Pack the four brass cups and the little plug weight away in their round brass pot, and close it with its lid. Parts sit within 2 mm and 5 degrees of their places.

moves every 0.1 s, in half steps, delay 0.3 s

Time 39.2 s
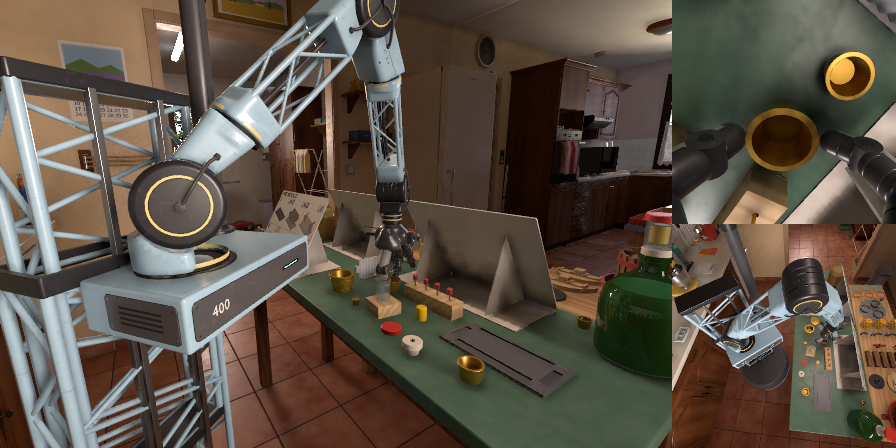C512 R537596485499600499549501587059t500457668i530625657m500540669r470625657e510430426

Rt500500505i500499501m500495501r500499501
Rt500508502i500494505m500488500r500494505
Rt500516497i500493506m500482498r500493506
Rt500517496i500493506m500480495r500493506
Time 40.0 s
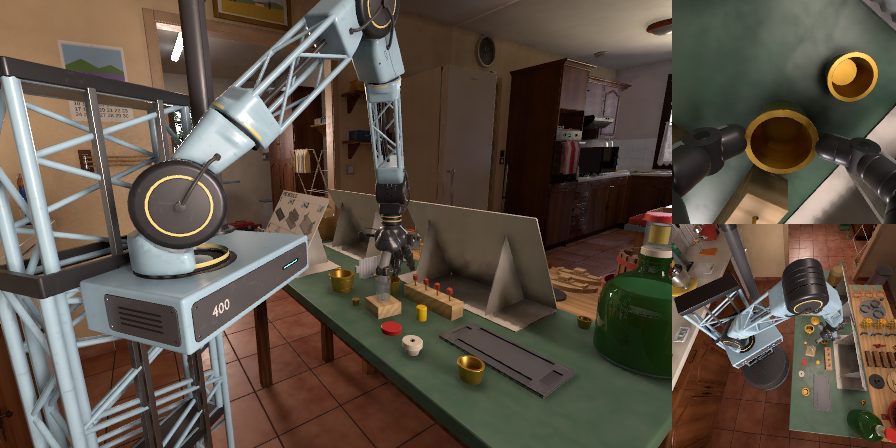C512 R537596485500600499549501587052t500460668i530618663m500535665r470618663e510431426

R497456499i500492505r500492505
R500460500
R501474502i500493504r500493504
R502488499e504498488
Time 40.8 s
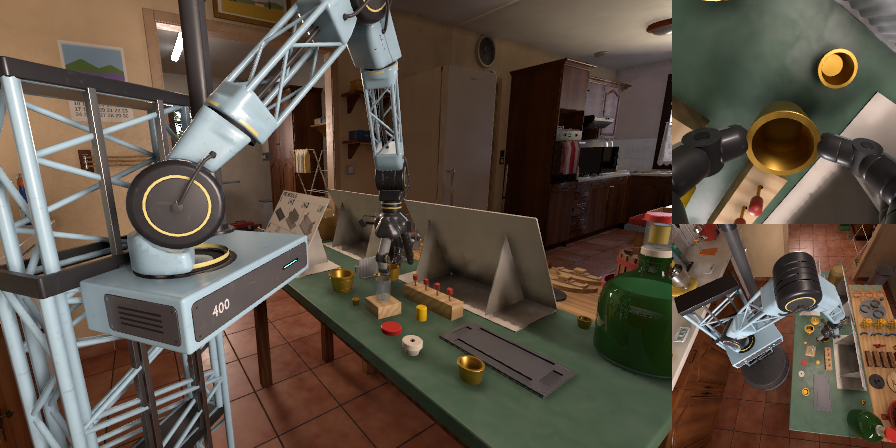C512 R537587485500600499549501587052t500461665i530601674m500536663r470601674e507425421

R499472498500502500500
R485456505500512500500
R460446518500528500500
R440456527500544500500
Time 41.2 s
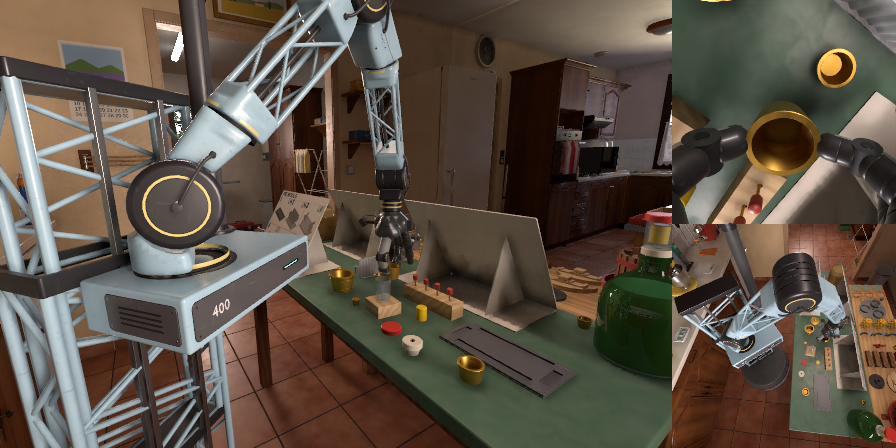C512 R537585486500600499549501587052t500461665i530599675m500536663r470599675e507425421

R426480526500556500500
R425498516501562502500i500498500m500480493r500498500
R429496504501562502500
R434488493500562500500
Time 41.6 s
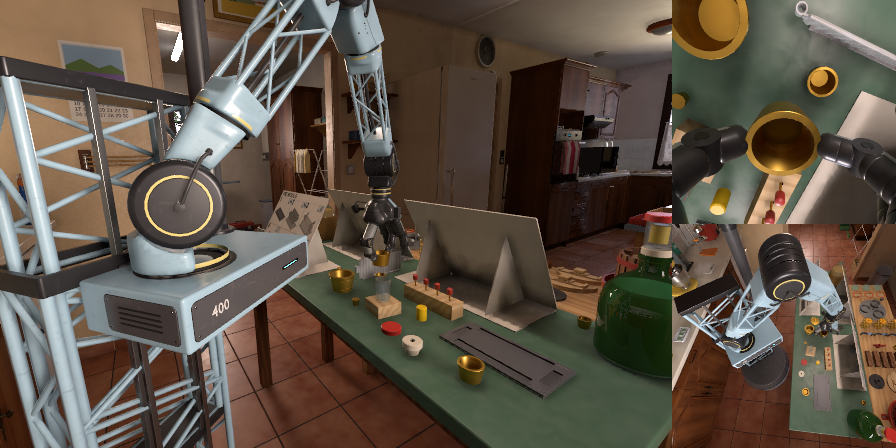C512 R527576489500600500569500572052t500461665i530599675m500536663r470599675e498419421

R435484491500562500500i500498501r500498501
R435486495500560500500
R437490501498556501500
R447502506499544503500
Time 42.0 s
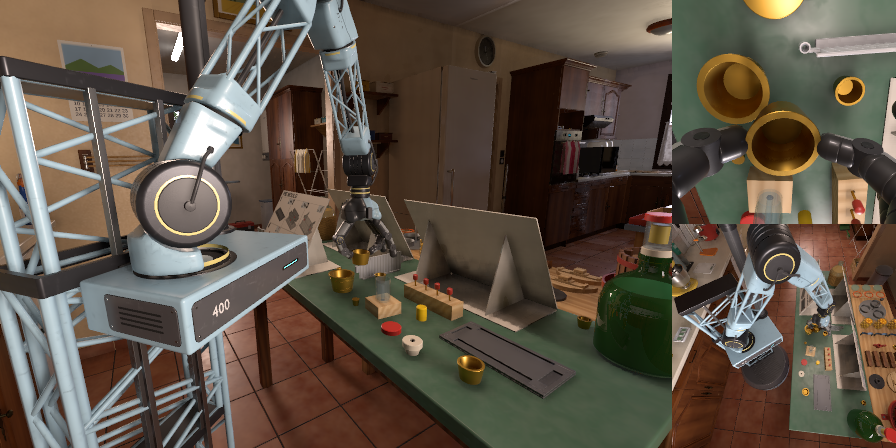C512 R512575490500600500595500532052t500461665i530597675m500536663r470596675e485414427

R468520505501526502500
R488524502500512500500
R496512499
hold
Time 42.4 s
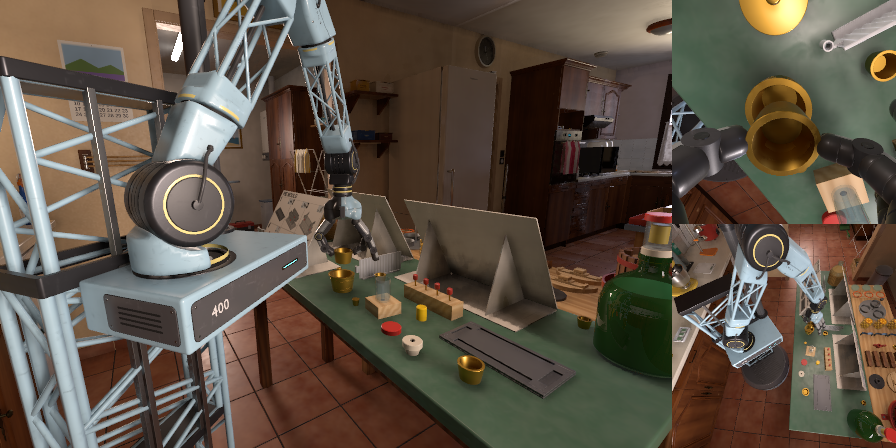C512 R500575490499600500600501495052t500461665i530595676m500536663r470595676e474410430

hold
hold
R501510496
R499524492
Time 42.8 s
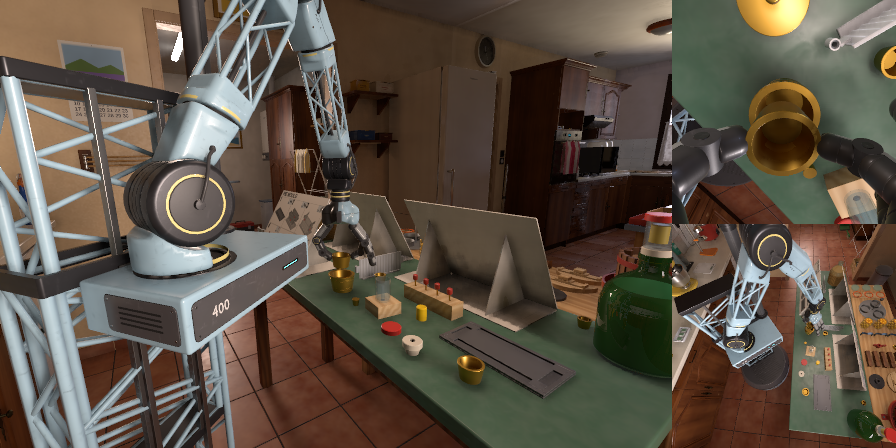C512 R499578490499600500600501492052t500461665i530595676m500536663r470595676e474411433

R499536492t500515494m500480494
R501538496
R499532496
R499522498t500511496m500484496
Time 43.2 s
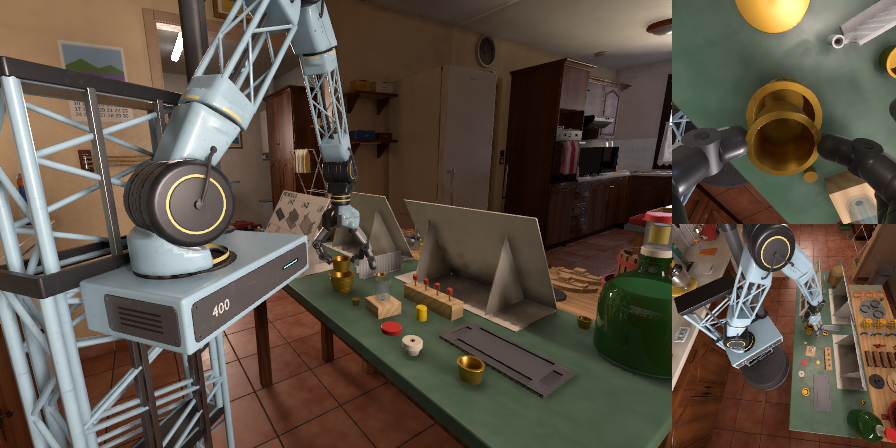C512 R499582489499600500600501492052t500461665i530595676m500536663r470595676e476413434

R499506498t500504499m500494499
R502494499t500500501m500500501
Rt500500501m500500501
Rt500500502m500500502
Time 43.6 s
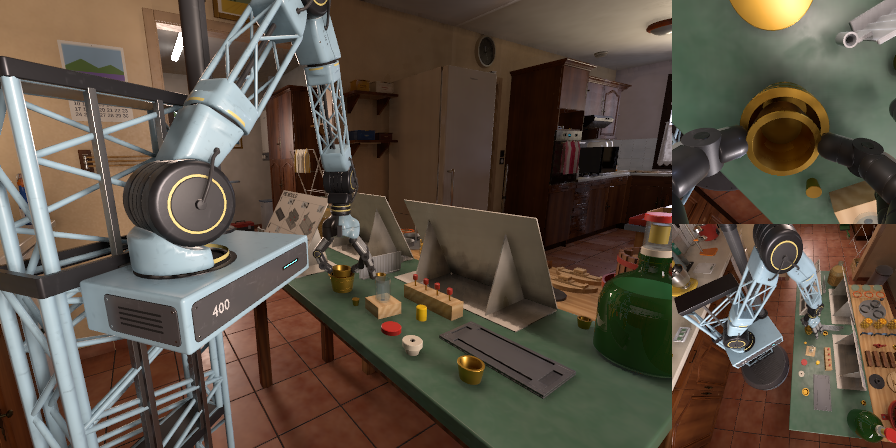C512 R499589488499600500600501492052t500461665i530595676m500537664r470595676e478416439

Rt500499502i500504498m500501503r500504498
Rt500497503i500516491m500504505r500516491
Ri500520489r500520489
Rt500498501i500520488m500503503r500520488
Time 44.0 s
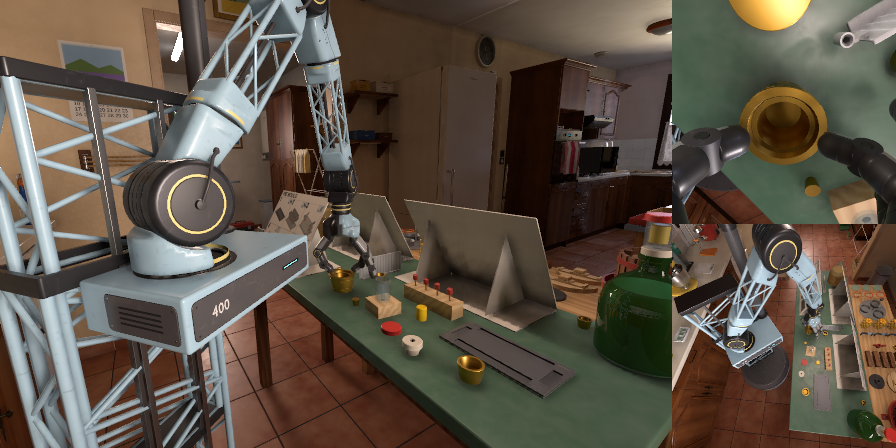C512 R499587488499600500600501492054t500460667i530595676m500538666r470595676e478416439

R499496498t500500498i500518487m500498497r500518487
R500482494500502500500t500504491m500495492
R505466485500506500500
R520456461500514500500t500503497i500502498m500498501r500502498
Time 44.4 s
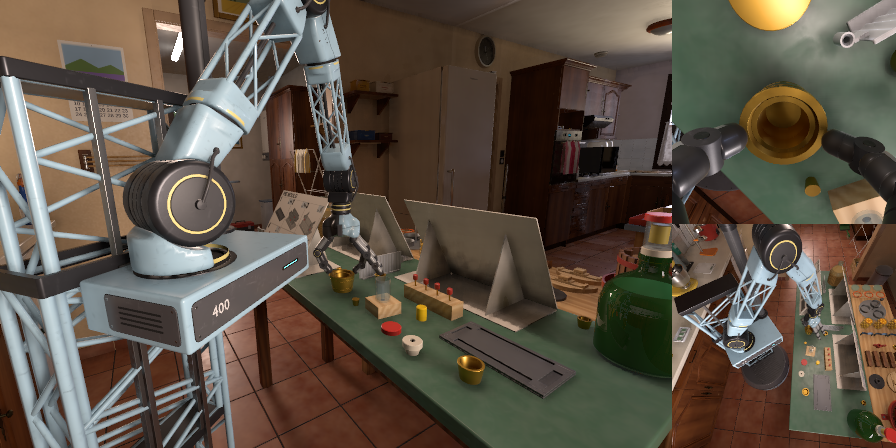C512 R499587488499600500600501492062t500457669i530616664m500542671r470616664e478416439

R535456437500524500500t500505499i500499501m500492501r500499501
R545466416500530500500t500499501i500501499m500499499r500501499
R549478404500532500500t500501501m500498499
R552486399500532500500t500502502i500499500m500494496r500499500
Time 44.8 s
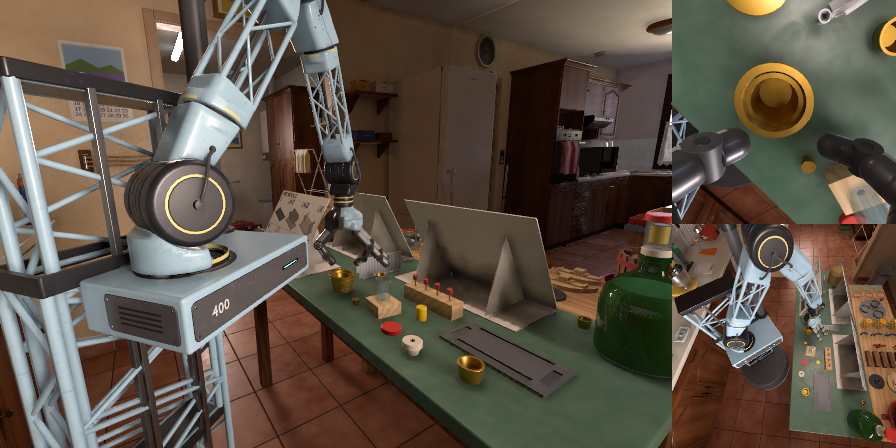C512 R502580483500600500599500485053t500461662i530623659m500537666r470623659e476412433

R552490399500532500500t500499498i500503498m500502498r500502498
R552496399498532501500t500501499i500502498m500499499r500502498
R552500401498530501500t500498498i500503497m500506500r500503497
R555500402498528501500i500505496r500505496
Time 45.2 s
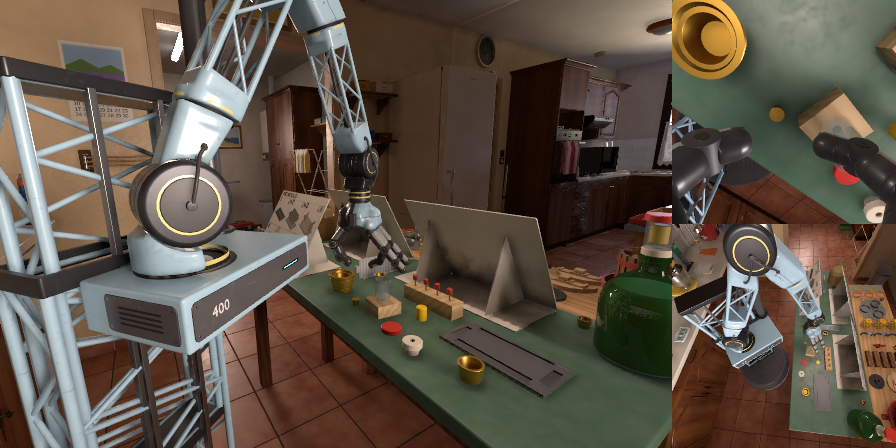C512 R513576462500600501592501462045t500464663i530620661m500531664r470620661e475406419

R559498403500528500500
R557500402499530498500i500503497
R554502399497530499500i500504496r500505496
R550504400497528499500
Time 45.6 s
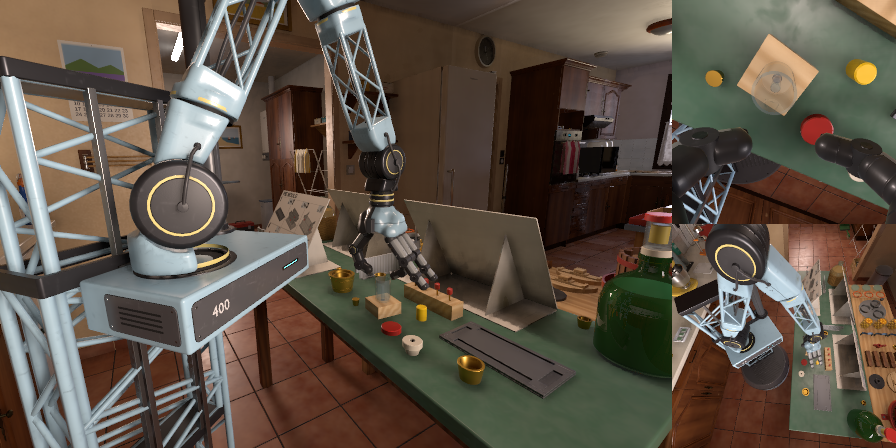C512 R524575441499600501581501442050t500463660i530620661m500536663r470620661e478405410

R552504401498528501500i500503497r500502498
R551506404500530500500
R552510406499532498500i500503497
R554514405497532499500i500503497
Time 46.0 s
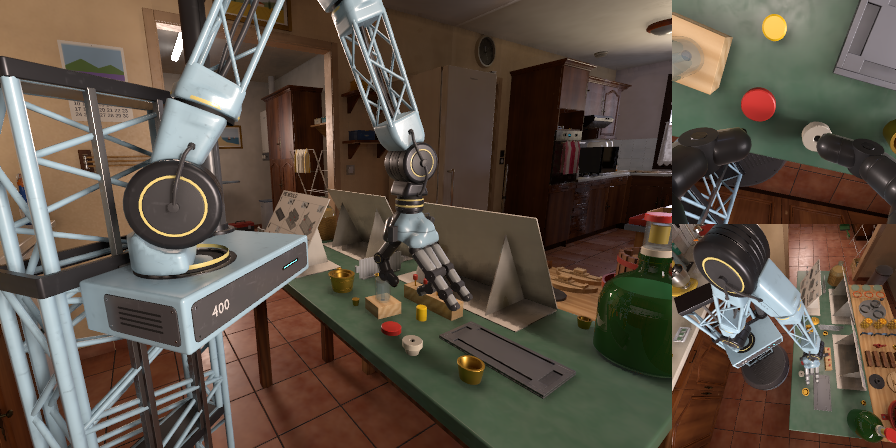C512 R536576419500600501567501425051t500462661i530621660m500536663r470624657e482405402

R554518405497532499500
R551528408497530499500i500503497
R543534422500528500500i500503497
R529538450500520500500i500503497
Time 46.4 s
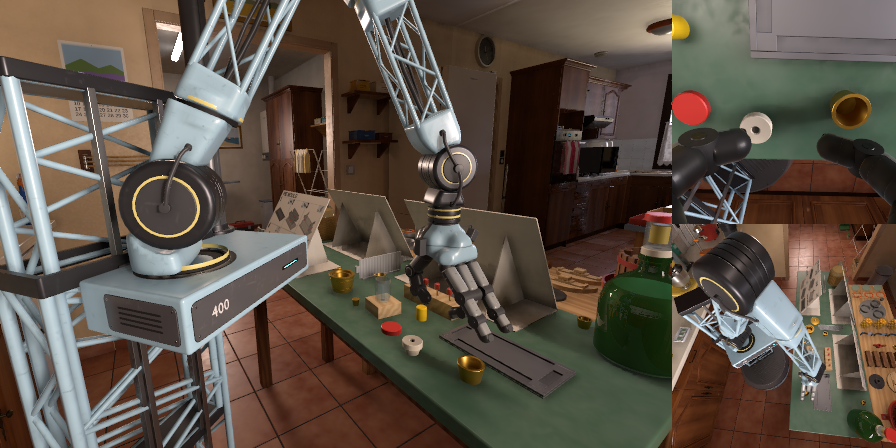C512 R548578399499600501547501412051t500462661i530619662m500536663r470625657e490408394

R512536475499510498500i500503497
R502522493i500503497
Ri500504496
R498500501
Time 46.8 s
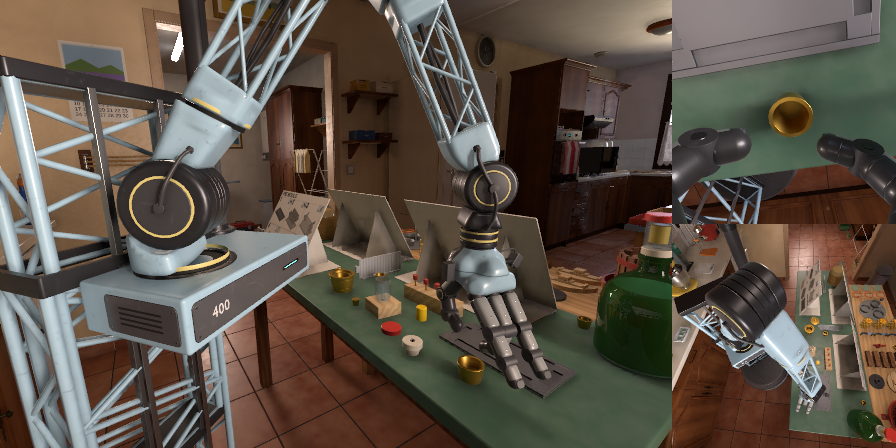C512 R556586385499600501531502405051t500462661i530617664m500536663r470625657e501414388

Ri500506495
hold
hold
R499512498i500505496
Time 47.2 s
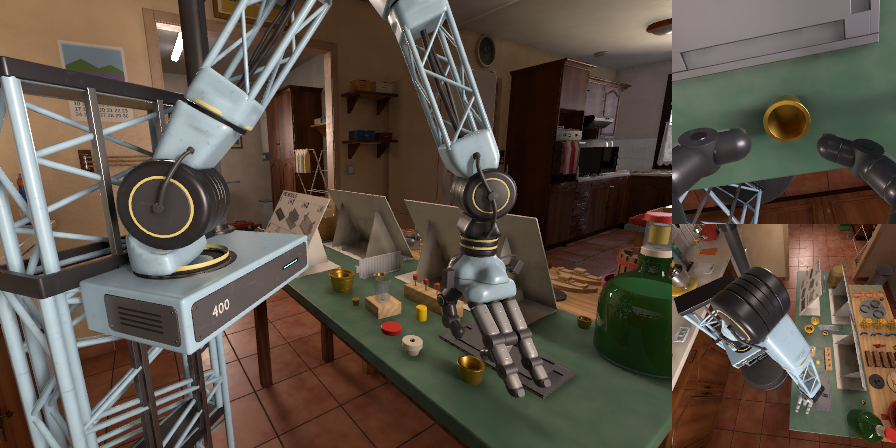C512 R556588384500600501530501405051t500462661i530615665m500536663r470625657e503416388

R501524496t500501497i500507494m500498497
R501534496t500502499i500506495m500497499r500499501
R501534496t500501498i500504496m500499498r500499500
R499530496t500504499i500502498m500497499r500499500
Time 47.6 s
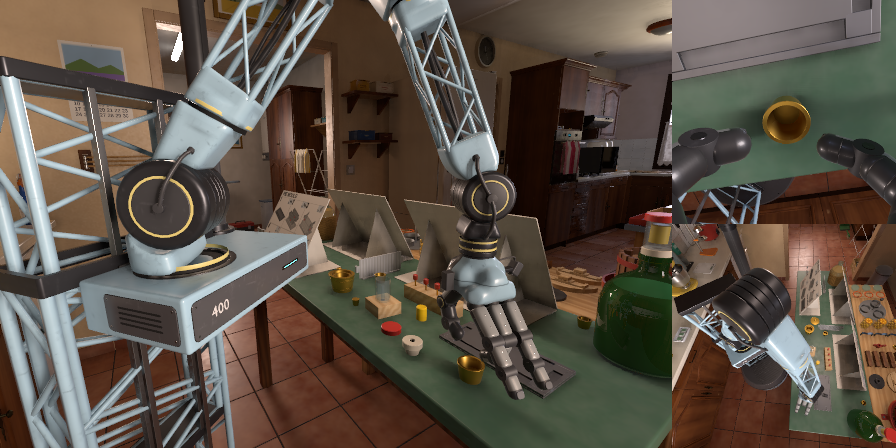C512 R556589384500600501530501405051t500462661i530619662m500536663r470625657e504416388

R499520496m500496499r500501499
R497510499
Rt500502500m500495500
R500500500t500502500m500495500
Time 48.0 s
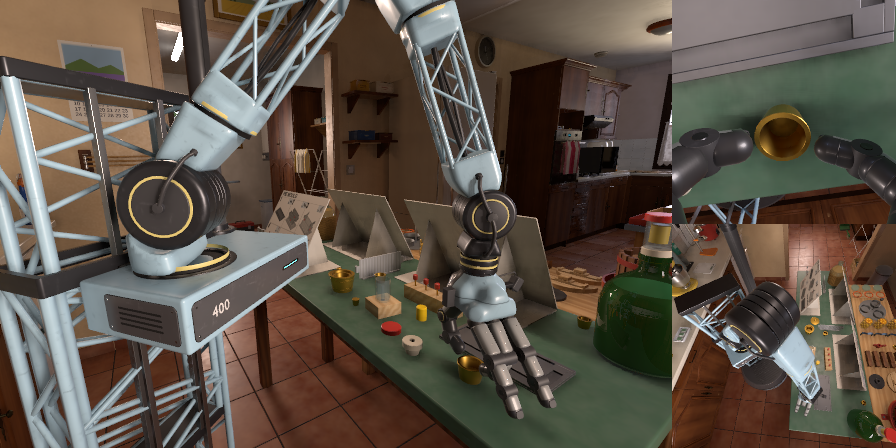C512 R556596383500600501530501405046t500465658i530624657m500534660r470623658e510420387

Rm500495500
Rt500505499i500498502m500495498r500497502
Ri500495504r500494505
Ri500494505r500494505
hold
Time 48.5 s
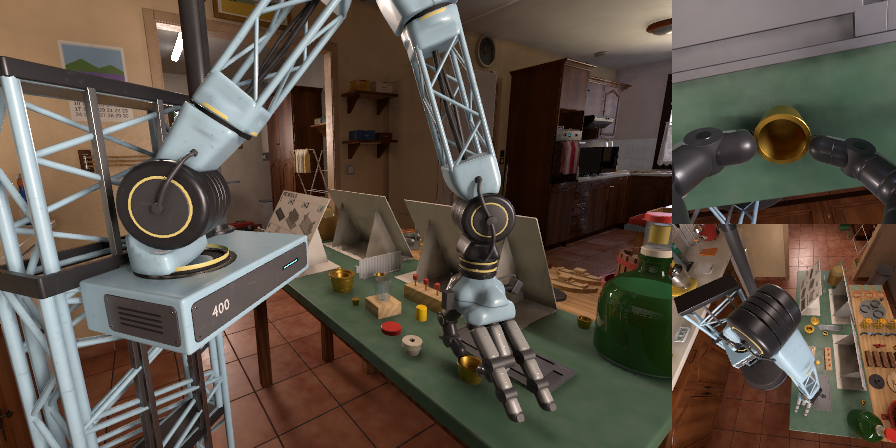C512 R556597383500600501530501405040t500466658i530625657m500529661r470625656e510421387

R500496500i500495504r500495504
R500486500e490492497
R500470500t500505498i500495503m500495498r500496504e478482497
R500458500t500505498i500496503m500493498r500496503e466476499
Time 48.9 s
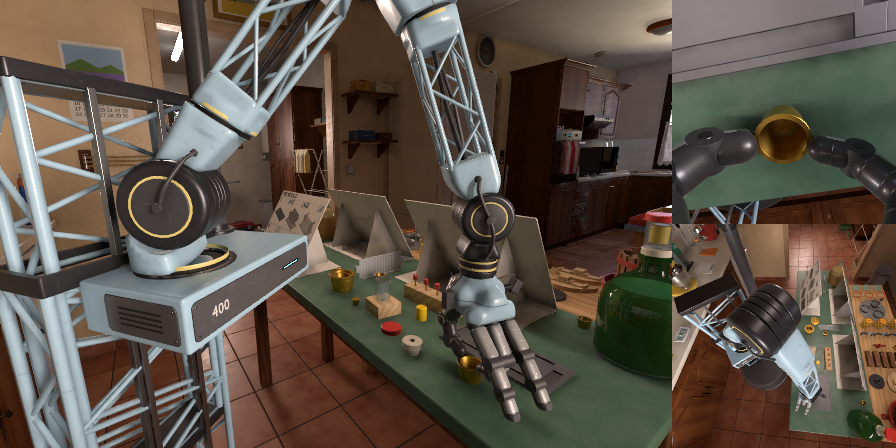C512 R556597383500600501530501405038t500467658i530619662m500529660r470619661e510421387

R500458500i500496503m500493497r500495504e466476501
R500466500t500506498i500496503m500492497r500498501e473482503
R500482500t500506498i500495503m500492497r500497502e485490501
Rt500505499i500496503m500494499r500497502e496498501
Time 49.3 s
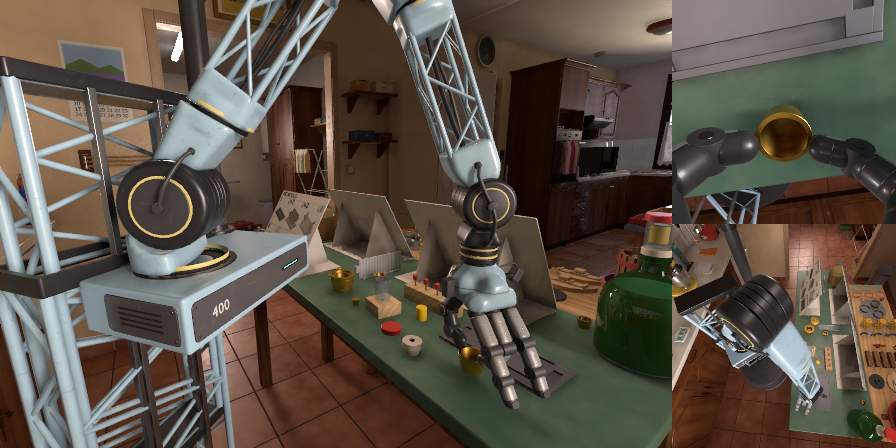C512 R556590383500600501530501405038t500468658i530614665m500529660r470614666e506418387

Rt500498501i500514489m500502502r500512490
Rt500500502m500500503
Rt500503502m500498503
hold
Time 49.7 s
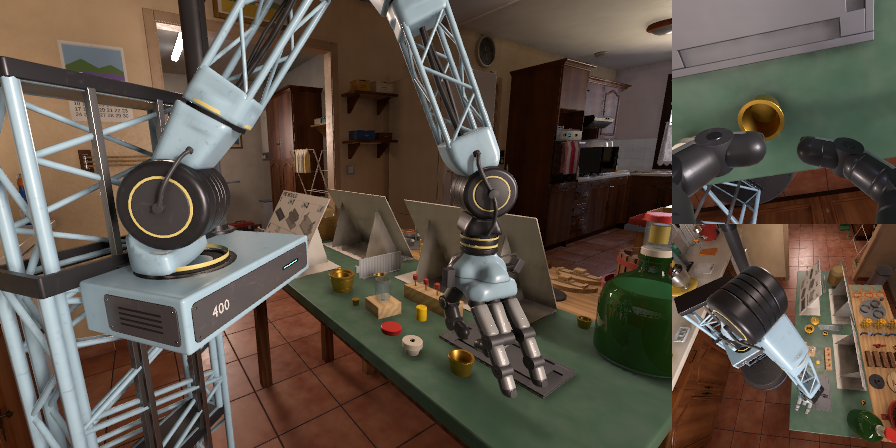C512 R556587383500600501530501405022t500475656i530609669m500519657r470611668e502415387

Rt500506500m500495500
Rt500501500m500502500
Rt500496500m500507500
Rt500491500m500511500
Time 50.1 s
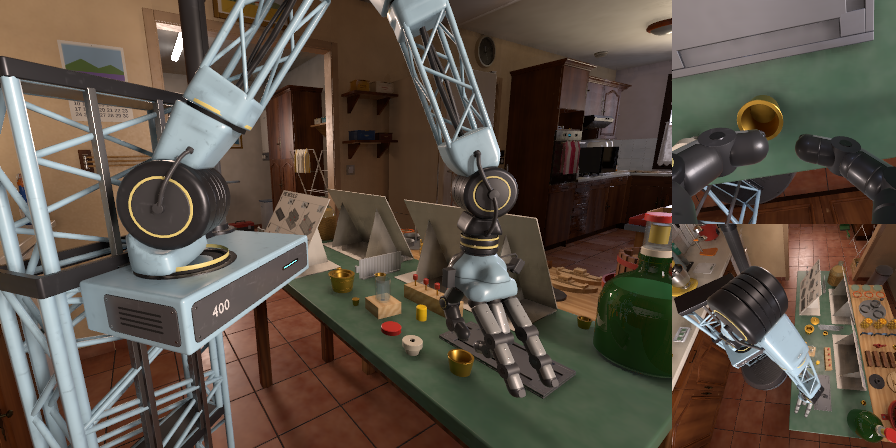C512 R556587383500600501530501405019t500476658i530624657m500518660r470624657e502415387

Rt500489500m500512500
Rt500488501m500512501
Rt500490502m500509502
Rm500506502
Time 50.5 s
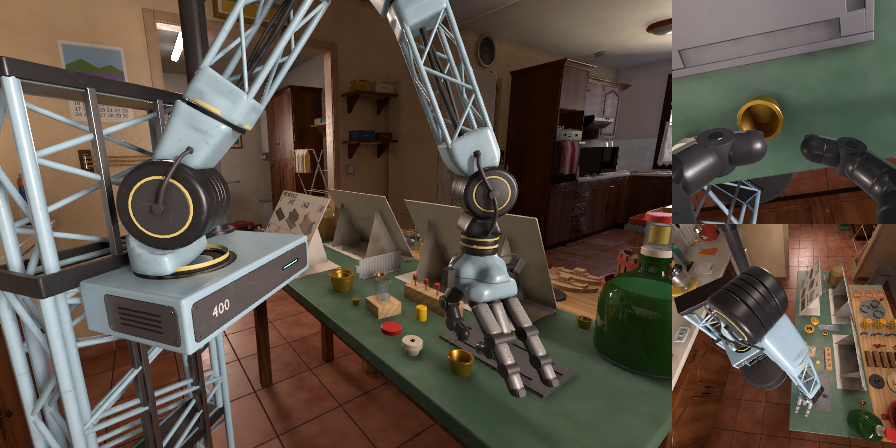C512 R556587383500600501530501405029t500473658i530624657m500525660r470624657e502415387

hold
hold
hold
R494510513
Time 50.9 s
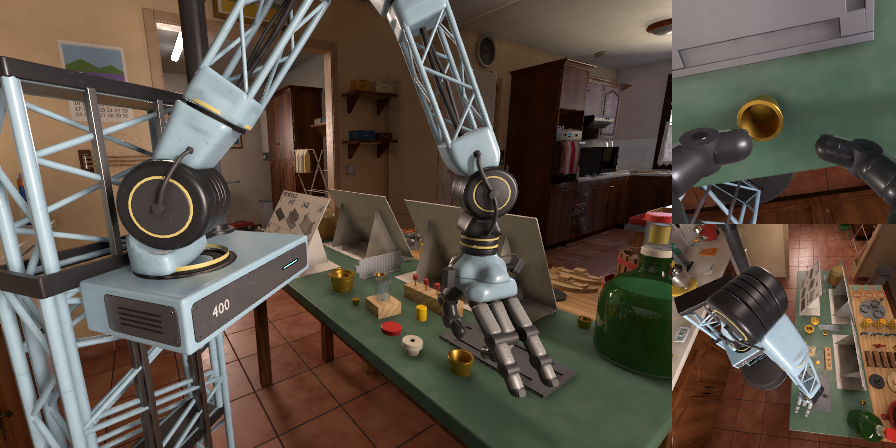C512 R556587383500600501530501405050t500463660i530624657m500535662r470624657e502415387

R490522525t500502498m500499498
R488536527t500503498i500499501m500497499r500499501
R490542520i500501500m500499498r500501500
R493536511t500504498m500496499
R497524503t500503499m500496499
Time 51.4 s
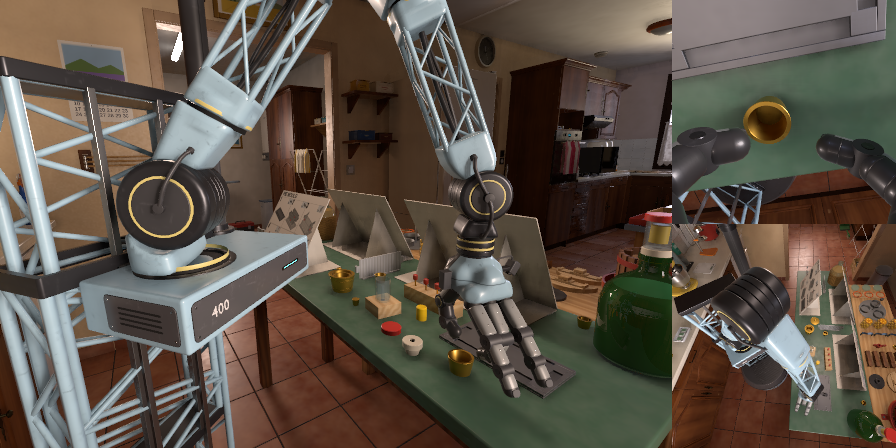C512 R554589386500600501530501405051t500462660i530624657m500536662r470624657e504416389

R497512499m500495500
Rt500502500m500495500
R500500500m500495500
Rt500505499i500499500m500495498r500498501
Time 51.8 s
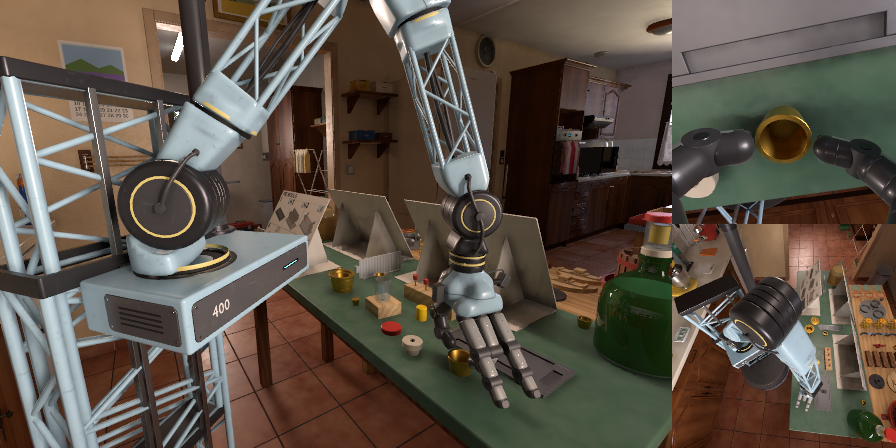C512 R553597389500600501530501405044t500466658i530624657m500532660r470625656e509420391

Ri500498502r500497503
Rt500505499i500497502r500495505
Ri500499501r500493506
R500500500r500496503
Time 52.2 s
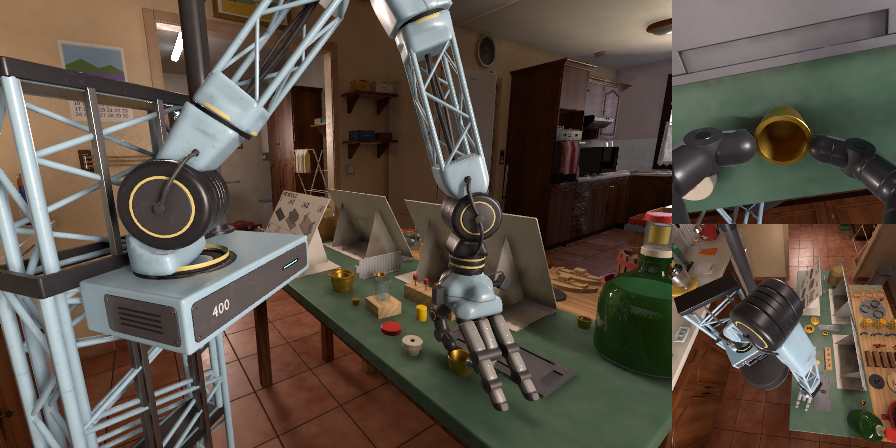C512 R553597388500600501530501405040t500467658i530622659m500529660r470624658e510421390

R500496500i500501499r500498502
R500488500t500504499m500496499r500498502
R500470500t500505498i500499500m500494498r500496503
R498456501i500497502m500493498r500498501
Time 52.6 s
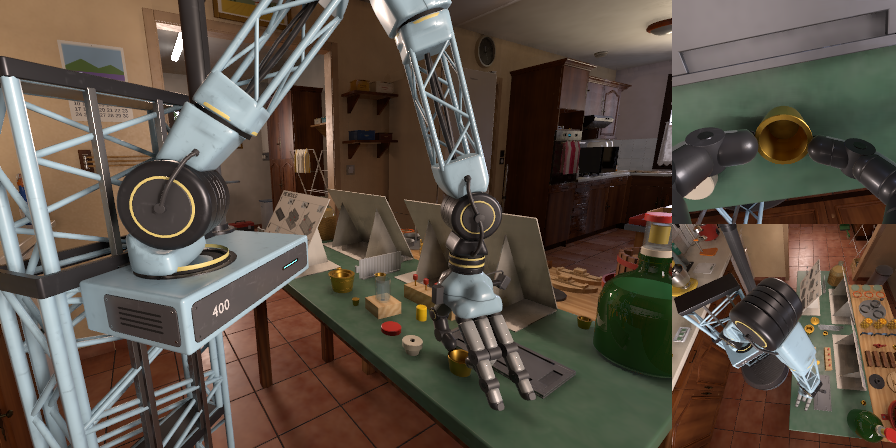C512 R553597389500600501530501405038t500468658i530619662m500529660r470618663e509420390

R498456501t500506498i500495504m500492497
R499466498i500492506m500491497r500497502
R501480497t500507497m500490496r500493505
hold
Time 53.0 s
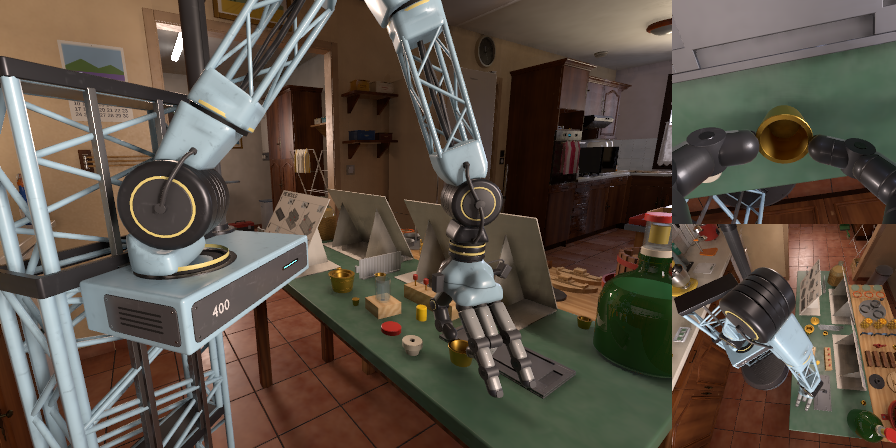C512 R553590389500600501530501405038t500468658i530617663m500529660r470615665e505417391

Rt500508497i500497502m500488495r500494504
Ri500497502r500496503
R498496501t500509496i500496502m500487494r500496502
R494486506500492500500
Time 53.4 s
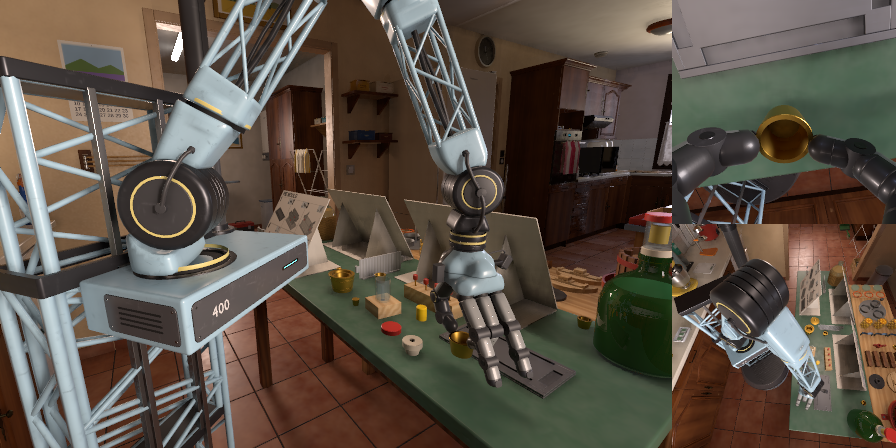C512 R553587389500600501530501405038t500469658i530610669m500529660r470610669e501414391

R485474518500484500500t500510496i500496502m500485494r500497501
R470464542500480500500i500494503m500484493r500495503
R459460563500478500500t500511495i500493504r500493503
R450458575498478501500i500493504m500483493r500493504
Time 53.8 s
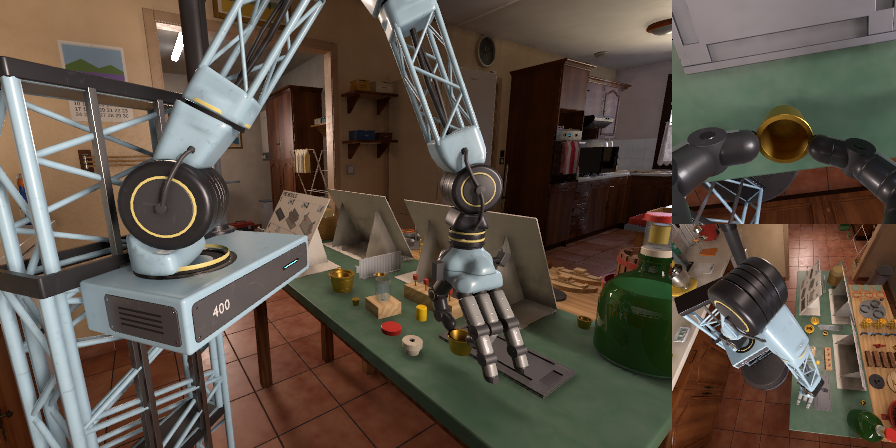C512 R552585390500600501534501406037t500469658i530606671m500529660r470605671e500414391

R446460580498480501500i500494503r500495502
R445466585501480502500r500496502
R450470587503480501500
R451470589501478502500
